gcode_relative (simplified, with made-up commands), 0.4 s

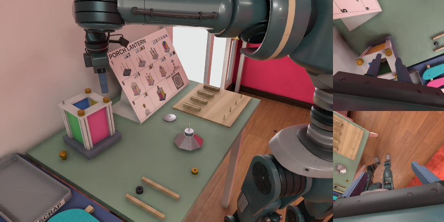R 357 -215 428, 0 0 -100, 0 -100 0, 110. L 306 587 218, 0 0 -100, -99 -16 0, 36. Base. Camera -458 493 614, 82 -12 -55, -15 -99 0

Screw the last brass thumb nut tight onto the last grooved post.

T2 G91 G1 X-6.0 Y-7.2 Z-1.5 A0.0 B0.0 C0.5 S36.3
